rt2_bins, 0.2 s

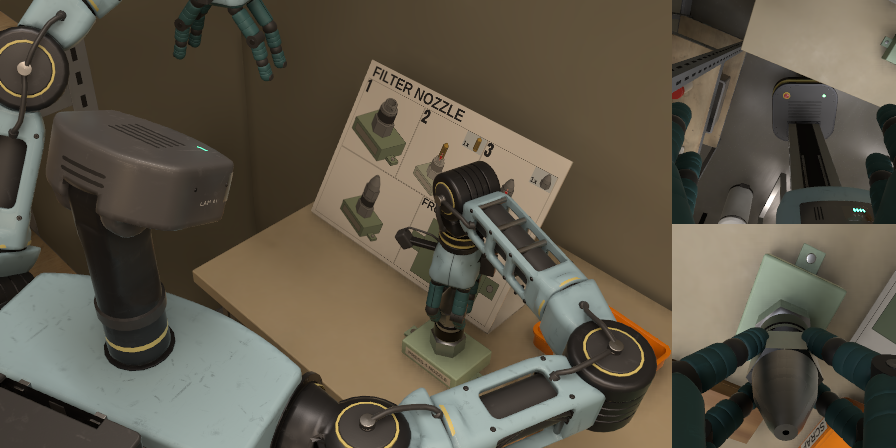R 483 -199 106, 1 0 -100, 100 4 1, 19, tips 19 -17 130, 19 19 131, -19 17 131, -19 -17 130. L 474 142 449, 0 0 -100, 0 -100 0, 112, tips 19 66 131, 19 -66 131, -19 -66 131, -19 66 131. Base. Camera -373 -413 992, 70 33 -64, 43 -90 0

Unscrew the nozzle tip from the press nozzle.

0 128 128 128 128 128 161 244 129 112 138 128 152 146 128 150 145 128 106 145 128 128 128 128 128 128 0 128 128 128 128 128 128 128 128 128 128 128 128 128 128 128
